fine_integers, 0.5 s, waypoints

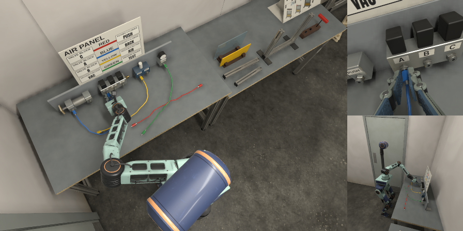R 681 173 70, 81 2 -58, 3 -100 1, 14. Base. Camera -41 223 1376, 30 -23 -93, -52 -85 4
68072,17298,7041,-27912,-436,-14342,1441,0,0,0

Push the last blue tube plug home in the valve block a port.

69107,17294,7130,-27785,-393,-14536,0,19,0,-3
